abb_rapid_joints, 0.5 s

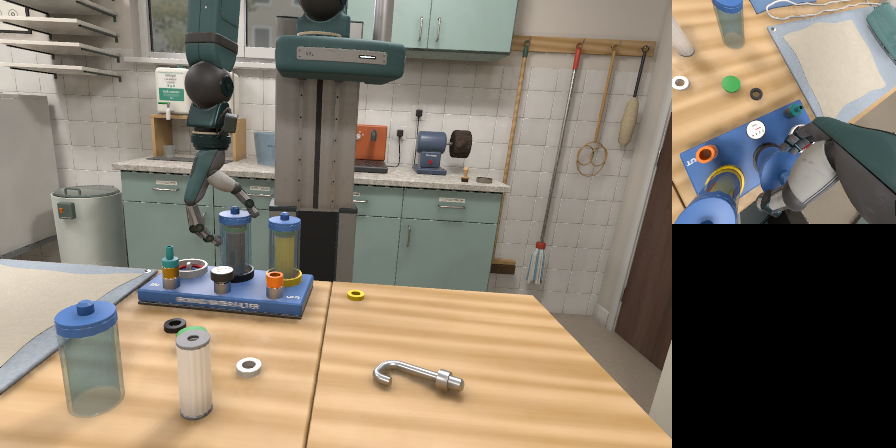R joints 28 66 105 9 51, 436 -156 128, -12 59 -80, 15 -78 -60, 66, tips 16 6 125, 22 87 126, 4 87 125. Torso joints 980. Base. Camera 1137 -35 325, -96 9 -26, 8 100 5
MoveAbsJ [27.6,65.9,105.5,8.7,51.2], vmax, fine, tool0;
g_MoveTo 66.0;
Set_thumb [16.5,6.2,124.9];
Set_index [21.5,86.9,125.5];
Set_middle [3.8,87.4,125.1];
Set_torso [980.0];
Set_base [0.0,0.0,0.0];

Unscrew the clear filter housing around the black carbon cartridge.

MoveAbsJ [23.6,67.1,100.4,12.7,-9.9], vmax, fine, tool0;
g_MoveTo 50.8;
Set_thumb [14.5,17.2,124.9];
Set_index [21.3,78.3,125.5];
Set_middle [4.1,80.6,124.4];
